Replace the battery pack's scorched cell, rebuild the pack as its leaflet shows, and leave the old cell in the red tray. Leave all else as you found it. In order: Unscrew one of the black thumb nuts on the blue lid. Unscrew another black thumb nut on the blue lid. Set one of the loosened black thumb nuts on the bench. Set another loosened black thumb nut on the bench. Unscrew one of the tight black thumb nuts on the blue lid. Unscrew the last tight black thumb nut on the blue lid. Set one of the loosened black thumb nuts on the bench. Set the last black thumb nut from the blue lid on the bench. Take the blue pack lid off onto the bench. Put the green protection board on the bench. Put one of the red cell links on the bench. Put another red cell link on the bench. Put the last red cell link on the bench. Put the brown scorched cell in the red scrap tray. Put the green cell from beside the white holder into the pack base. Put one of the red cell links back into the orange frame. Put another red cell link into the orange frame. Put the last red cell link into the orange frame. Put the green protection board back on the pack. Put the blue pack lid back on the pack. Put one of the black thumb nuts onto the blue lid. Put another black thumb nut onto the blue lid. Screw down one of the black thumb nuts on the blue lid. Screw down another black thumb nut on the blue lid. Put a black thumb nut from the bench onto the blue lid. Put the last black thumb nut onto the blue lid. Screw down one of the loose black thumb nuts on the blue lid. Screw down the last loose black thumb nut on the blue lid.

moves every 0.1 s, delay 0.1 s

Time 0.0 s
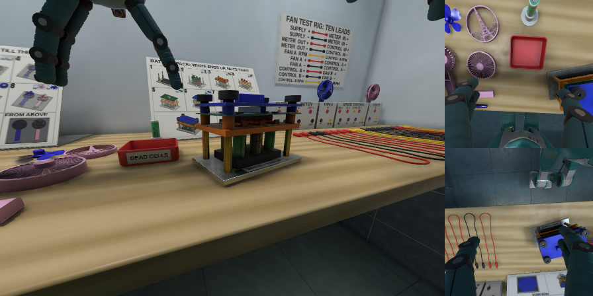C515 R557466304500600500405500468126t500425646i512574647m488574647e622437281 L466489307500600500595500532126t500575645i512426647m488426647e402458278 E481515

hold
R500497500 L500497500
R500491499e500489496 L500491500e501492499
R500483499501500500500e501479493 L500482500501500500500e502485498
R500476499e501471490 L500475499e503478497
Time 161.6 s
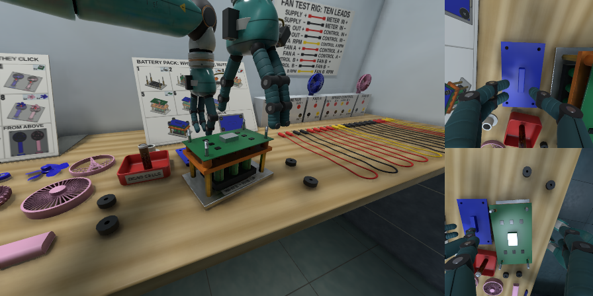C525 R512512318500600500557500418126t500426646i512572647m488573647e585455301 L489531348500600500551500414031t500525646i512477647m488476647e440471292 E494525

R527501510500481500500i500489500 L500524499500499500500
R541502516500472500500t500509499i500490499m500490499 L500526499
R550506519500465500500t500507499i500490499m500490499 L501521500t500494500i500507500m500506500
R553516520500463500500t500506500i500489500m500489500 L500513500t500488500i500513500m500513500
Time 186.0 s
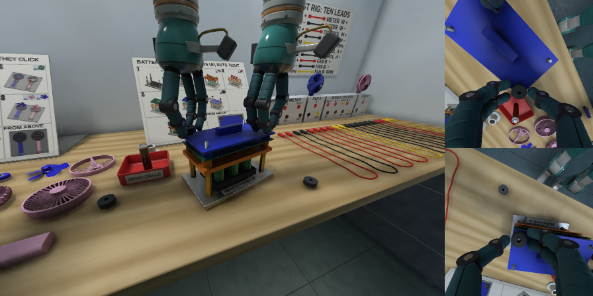C525 R524518320500600500449500414027t500477645i512521646m488522647e595458297 L486518316500600500496500400027t500523645i512479646m488478646e416465288 E494525

R500499500500439500500 L501500500500439500500
R500499500500440500500e500499500 L501499500500440500500
R500500500500439500500 L500499500500439500500
R500500500500440500500 L500499500500440500500
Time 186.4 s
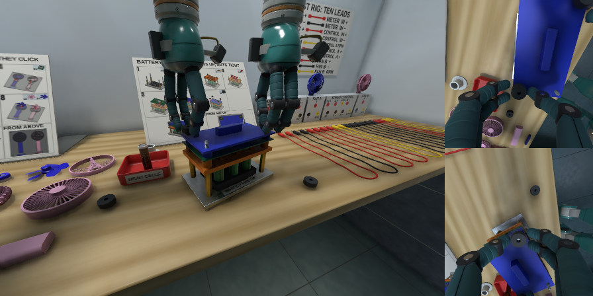C525 R524518320500600500536500407028t500477645i512521646m488522647e595459297 L486518316500600500576500435027t500523645i512478646m488478646e417466288 E494525

R500500500500440500500 L500500500500440500500
R500500500500440500500 L500500500500440500500
R500500500500439500500 L499501500500439500500
R500500500500439500500e500499500 L499501499500439501500
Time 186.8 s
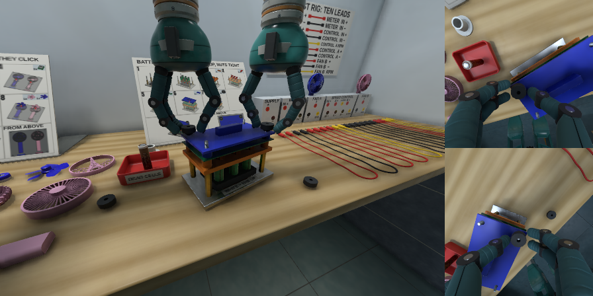C525 R524518320500600500595500470028t500477645i512521646m488522647e595460297 L486518316500600500598500519027t500523645i512478646m488478646e417466288 E494525

R500500501500440500500 L500500499500439501500
R500500501500440500500 L500500500500439500500e500496500
R500500500500439500500 L500500501500439500500
R500500500500439500500 L500500501500440500500
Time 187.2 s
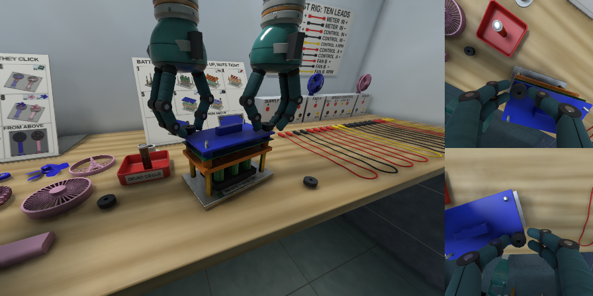C525 R524518321500600500583500555028t500477645i512521646m488522647e595460297 L486518316500600500547500588027t500523645i512478646m488478646e417465288 E494525

R500500500500439500500 L500500500500439500500
R500500500500440500500 L500499500500440500500
R500500500500439500500 L500499500500439500500
R500501500500439500500e500499500 L500500500500440500500
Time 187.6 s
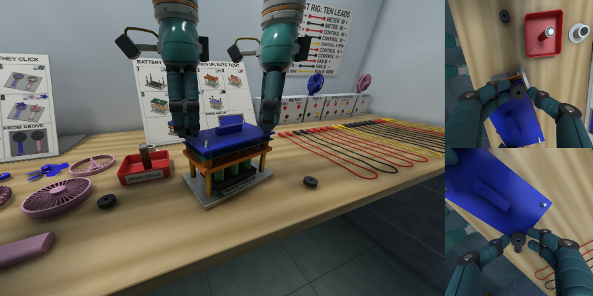C525 R524518321500600500508500600028t500477645i512521646m488522647e595462297 L486518316500600500460500592027t500523645i512478646m488478646e417465288 E494525

R500500500500439500500 L500500500500440500500
R500499500500440500500t500504500i500497501m500495500 L500500500500439500500t500496500i500504500m500503500
R500500500500440500500t500505500i500496501m500494500 L500500499500439500500t500495500i500505500m500504500
R501501500500444500500t500505500i500496500m500494500 L500500499500444500500t500495500
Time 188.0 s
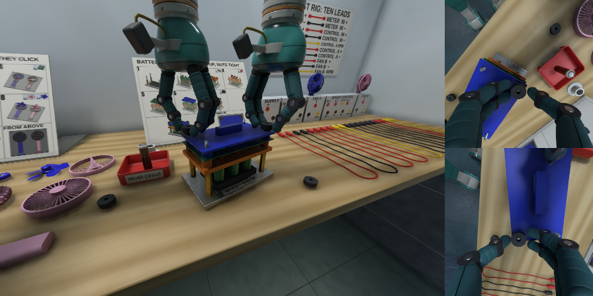C525 R524518321500600500427500568023t500480646i512520647m488519647e595462297 L486518316500600500403500525022t500520645i512481646m488480646e416466288 E494525

R501500500500464500500t500500499i500494500m500495500 L500500499500465500500t500498500i500505500m500504500
R500499501500491500500t500502499i500498499m500498499 L500500499500491500500t500501500i500504500m500504500
R499500500500523500500t500507497i500496498m500496498 L500500500500523500500i500499500m500504500
R499500499500548500500t500512496i500494497m500494497e499496500 L500500500500548500500t500494498i500502499m500501499
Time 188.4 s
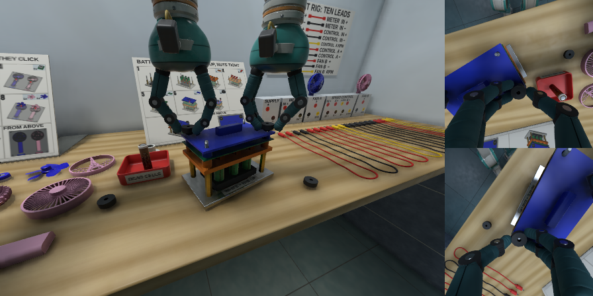C525 R524518321500600500417500555018t500481645i512516646m488516646e595462297 L486518315500600500400500509019t500521646i512484647m488484646e416466288 E494525

R500500499500558500500 L500500500500558500500t500489496i500506497m500504498
R500499500500560500500t500509497 L500501499500560500500t500486495i500509497m500506497
R500500500500561500500t500509497m500495498 L500501499500561500500t500488496m500507498
R500500500500557500500t500510496i500494498m500494498 L500500499500557500500i500507498m500507498
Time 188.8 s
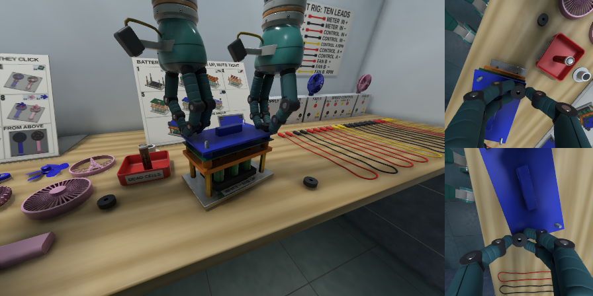C525 R524519320500600500489500599016t500482645i512516646m488515646e595462297 L486518316500600500443500582015t500518645i512486646m488485646e416466288 E494525

R500499500500536500500 L500500499500536501500
R500499501500514500500t500511496i500493498 L500500499500513501500
Rm500494498
hold
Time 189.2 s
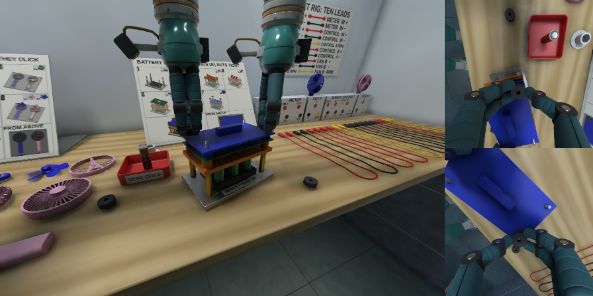C525 R524519320500600500522500598016t500482645i512515646m488514646e595462297 L486518316500600500472500596015t500518645i512486646m488485646e417466288 E494525

R500499501500503500500 L500501499500504500500
R500500500500524500500e500496500 L500501499500525500500
R500500501500547500500 L500501500499547500500
R501499501500558500500 L500501499499558500500
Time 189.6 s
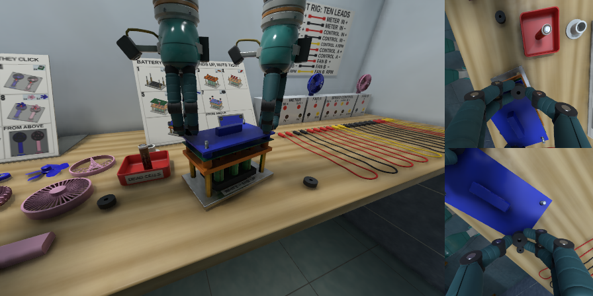C525 R524519320500600500554500584016t500482645i512515646m488514646e595461297 L486518316500600500508500600015t500518645i512486646m488485646e417466288 E494525

R501499501500560500500 L500501499500560500500
R501499501500561500500 L499501499500560500500
R501499501500561500500 L499500499500560500500
R501499501500561499500e500495500 L499500499500562500500
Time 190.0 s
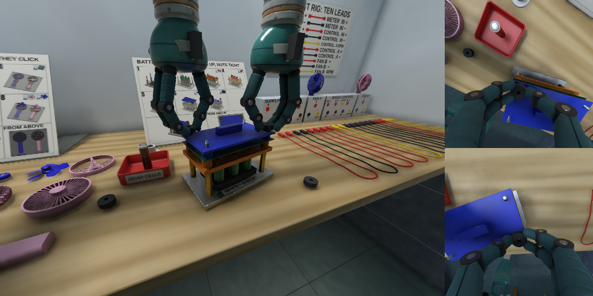C525 R524518320499600500599501511016t500482645i512515646m488514646e595461297 L486518316500600500582500557015t500518645i512486646m488485646e417466288 E494525

R501499501500561499500 L499500499500561500500
R502499501500561500500 L499500499500560501500
R502499500500561500500 L500500500500561501500
R502499500500561499500 L499500500500561500500
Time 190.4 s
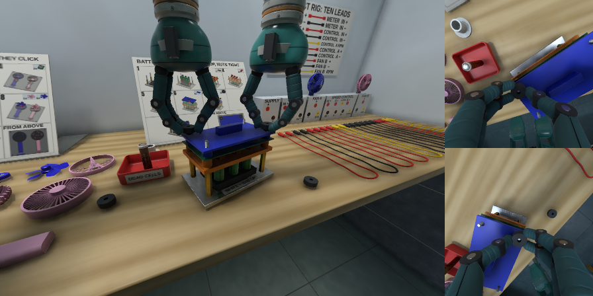C525 R523518320499600500570500429016t500482645i512515646m488514646e595460297 L486518316500600500596500470015t500518645i512486646m488485646e417466288 E494525

R502499500500561499500e499495500 L499500500500561500500
R501499499500561500500 L499500500500561500500
R501499499500561500500 L499500500500560501500
R501500499499561500500 L499500500500561500500
